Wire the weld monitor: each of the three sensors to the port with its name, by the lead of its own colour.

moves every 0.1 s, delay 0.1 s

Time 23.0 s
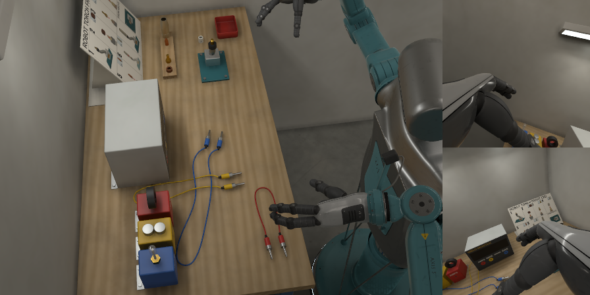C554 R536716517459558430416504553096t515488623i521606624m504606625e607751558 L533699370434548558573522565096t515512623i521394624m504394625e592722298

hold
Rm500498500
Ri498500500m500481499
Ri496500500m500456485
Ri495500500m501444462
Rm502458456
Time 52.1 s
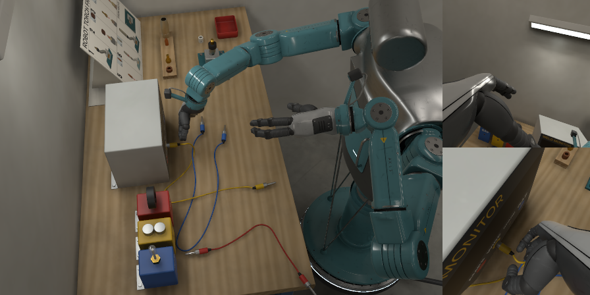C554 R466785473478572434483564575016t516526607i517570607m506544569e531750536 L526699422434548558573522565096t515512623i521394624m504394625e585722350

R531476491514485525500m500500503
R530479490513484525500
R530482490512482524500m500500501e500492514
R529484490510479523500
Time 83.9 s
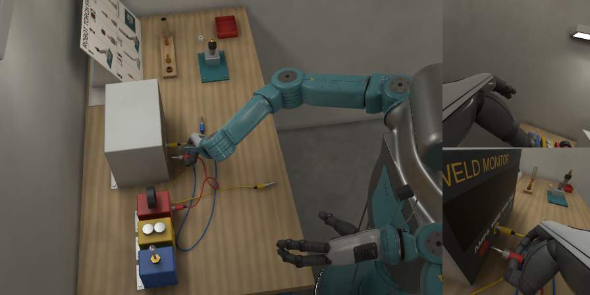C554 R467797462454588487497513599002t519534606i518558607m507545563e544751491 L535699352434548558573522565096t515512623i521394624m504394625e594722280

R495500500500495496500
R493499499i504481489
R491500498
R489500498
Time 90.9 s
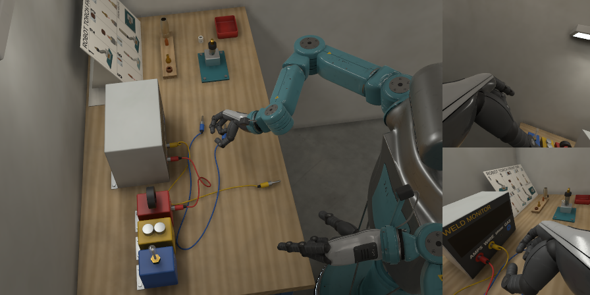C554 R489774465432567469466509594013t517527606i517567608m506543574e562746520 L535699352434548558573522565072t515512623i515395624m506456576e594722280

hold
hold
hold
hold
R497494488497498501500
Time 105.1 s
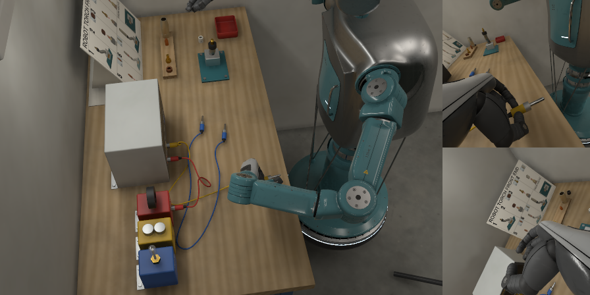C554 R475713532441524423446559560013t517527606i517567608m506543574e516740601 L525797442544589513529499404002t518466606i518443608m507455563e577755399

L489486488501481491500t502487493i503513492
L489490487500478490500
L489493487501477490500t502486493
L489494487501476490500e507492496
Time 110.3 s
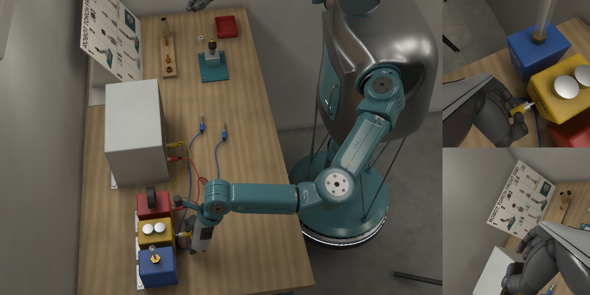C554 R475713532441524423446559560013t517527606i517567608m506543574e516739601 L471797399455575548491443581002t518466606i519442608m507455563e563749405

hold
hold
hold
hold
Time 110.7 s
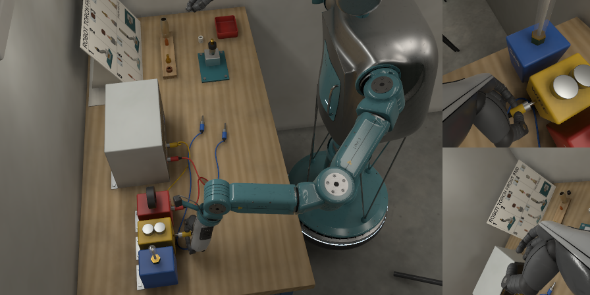C554 R475713532441524423446559560013t517527606i517567608m506543574e516739601 L471797399455575548491443581002t518466606i519442608m507455563e563749405

L497499501
L495499501
L494499501
L493498501
L492498501
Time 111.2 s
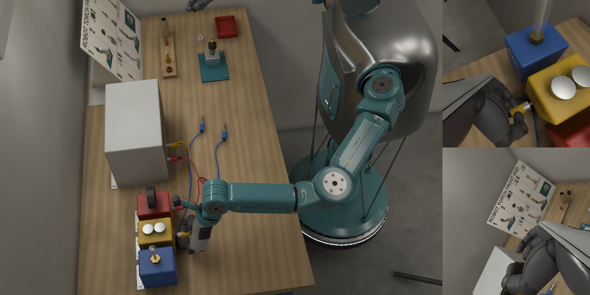C554 R475713532441524423446559560013t517527606i517567608m506543574e516739601 L470797399456576548491443581002t518466606i518442608m507455563e562749406

L490499502
L489499502
L488498502
L489498502
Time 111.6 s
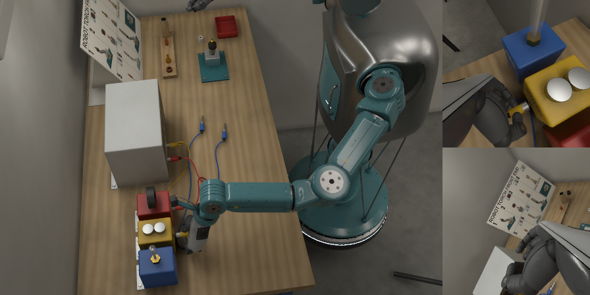C554 R476713532441524423446559560013t517527606i517567608m506543574e516739601 L468797399456576548490443581002t516465605i518442608m507455563e560749407

L491498502
L493498502t504483491
hold
hold
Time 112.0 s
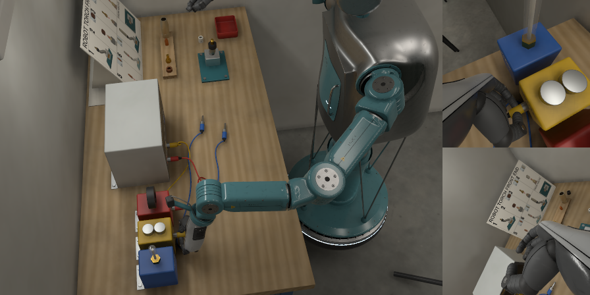C554 R476713532441524423446559560013t517527606i517567608m506543574e516739601 L466796399456576548490443581002t516465605i518442608m507455563e557749409

hold
hold
hold
L497499501
L500499501
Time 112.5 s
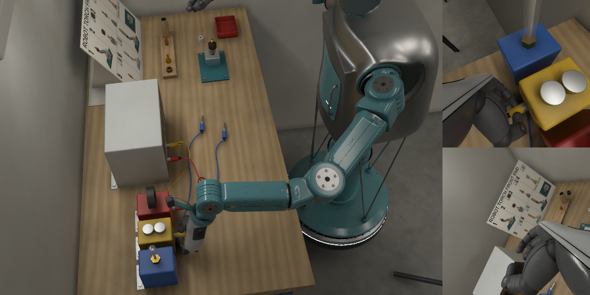C554 R476713532441524423446559560013t517527606i517567608m506543574e516739601 L466796399456576548490443581002t516465605i518442608m507455563e558749409

L502499500
L502499500t505483492
L502499500
hold
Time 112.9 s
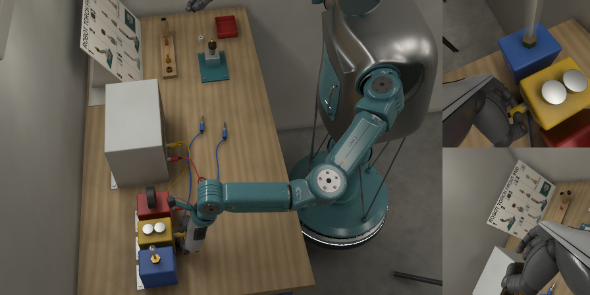C554 R475713532441524423446559560013t517527606i517567608m506543574e516739601 L467797399455575548491443581002t517466606i519442608m507455563e559749408

hold
hold
hold
hold
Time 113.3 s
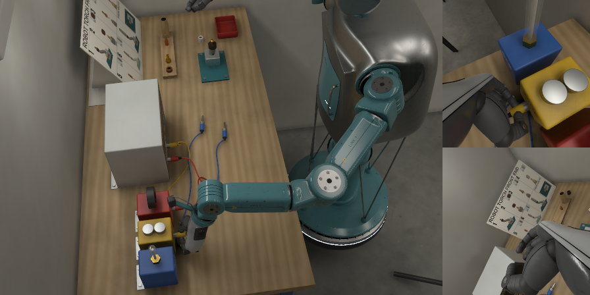C554 R475713532441524423446559560013t517527606i517567608m506543574e516739601 L467796399455575548491443581002t518466606i519442608m507455563e559749408

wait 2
L500499500t502490495i502511493
Lt500499500i500501500
Lt500501500i500499500
Lt500502500i500498500
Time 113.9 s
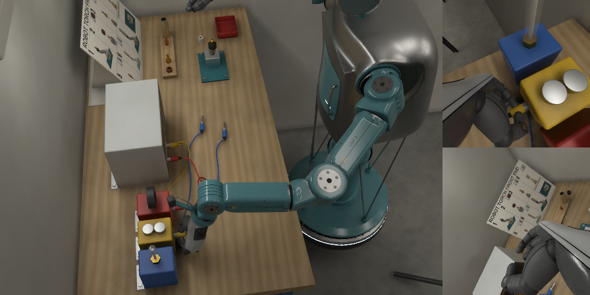C554 R475713532441524423446559560013t517527606i517567608m506543574e516739601 L467796399455575548491443582003t518466606i518442608m507455563e559749408

Lt500502500
L501499500t500503500i500498499
L506492501t499507501i499493499m500501504
L513483503t500505501i499492499m500502507
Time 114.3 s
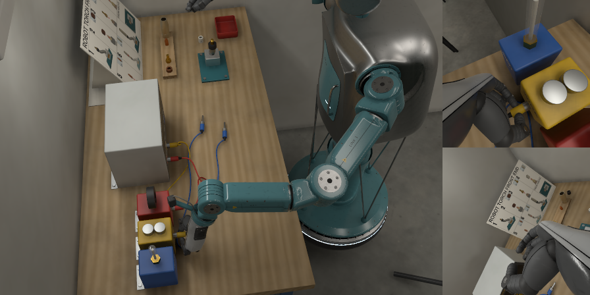C554 R475713532441524423446559560013t517527606i517567608m506543574e516739601 L467796399455575548491443582007t518469606i518439608m507455563e559749408

L521475510499503503500t500502500i499493500m500502507
L525473520497507506500i500498500m500500506
L518483537494514512500i500501500m500500505e535495481
L508496552492520517500
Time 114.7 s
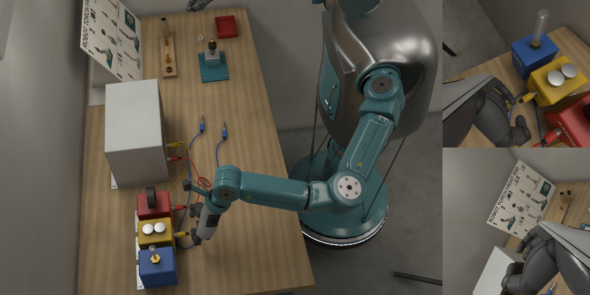C554 R475713532441524423446559560013t517527606i517567608m506543574e516739601 L476786405453574548500446584013t518473607i517432607m507457571e569747401

L503504560492525518500m500500502
L501505561493527517500
L500505559494529515500
L500505557495530513500
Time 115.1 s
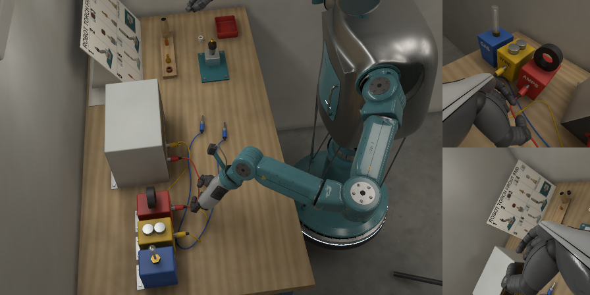C554 R475713532441524423446559560013t517527606i517567608m506543574e516740601 L477787430455569557543461581012t518472607i517433607m507457574e578749397

L499505555495530512500e494506504
L499504555494531511500
L498504554494531510500
L498505554495531509500
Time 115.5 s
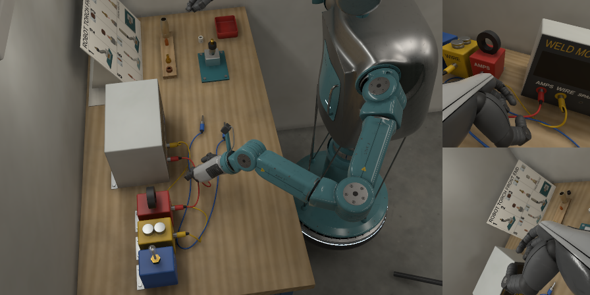C554 R475713532441524423446559560013t517527606i517567608m506543574e516739601 L478789455471568568580478556012t518472607i517433607m507457574e576752399

L498504553496531510500
L499504553496530511500
L499508551497528510500
L499513547498524508500e476508519
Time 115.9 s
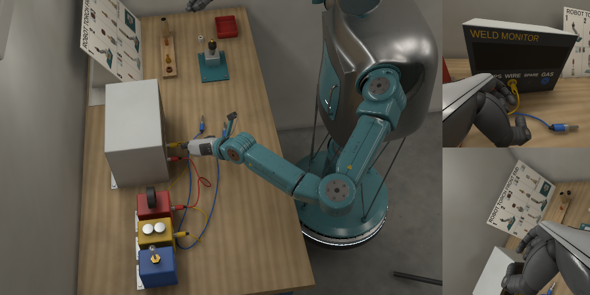C554 R475713532441524423446559560013t517527606i517567608m506543574e516739601 L478791477493570571598493517012t518472607i517433607m507457574e567756404

L499518532498515505500
L500519516499506503500
L501513506
hold
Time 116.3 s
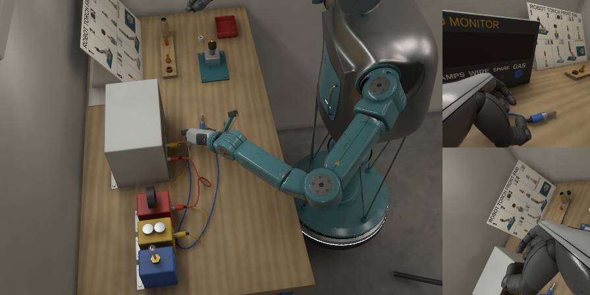C554 R475713532441524423446559560013t517527606i517567608m506543574e517739601 L478798489502571571600500498012t518472607i517433607m507457574e560760411

hold
hold
L500502505496500500500
L500504512491500500500
L501505518486500500500
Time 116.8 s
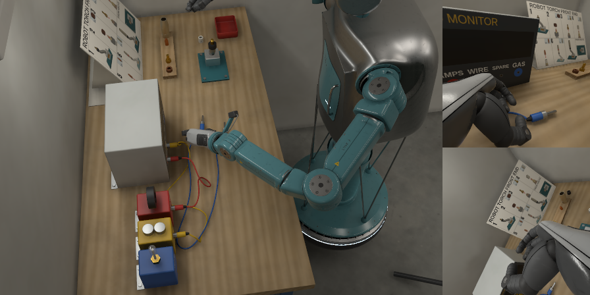C554 R475713532441524423446559560013t517527606i517567608m506543574e517739601 L478799490501572569600500498012t518472607i517433607m507457574e559760411

L501506520484500500500
L501506518485499500500
L500506514488499500500
L500507509492500500500
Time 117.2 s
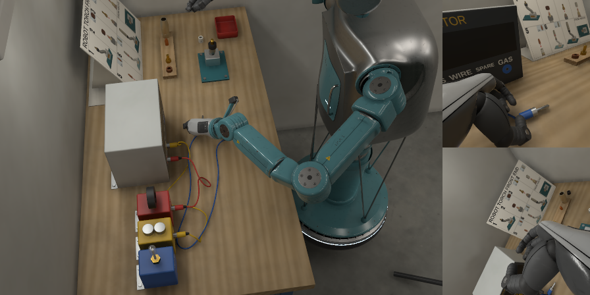C554 R475713532441524423446559560013t517527606i517567608m506543574e517739601 L478802497501585553600500498012t518472607i517433607m507457574e553761417

L501509506495500500500
L501510503
L500510501
hold
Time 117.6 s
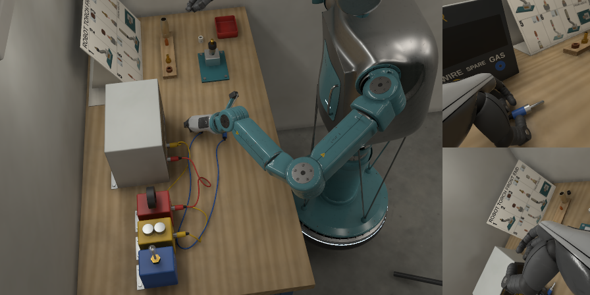C554 R475713532441524423446559560013t517527606i517567608m506543574e517739601 L479805499501589546600500499012t518472607i517433607m507457574e550762421

L500502500
hold
hold
L500501500t500496500i501504501
hold
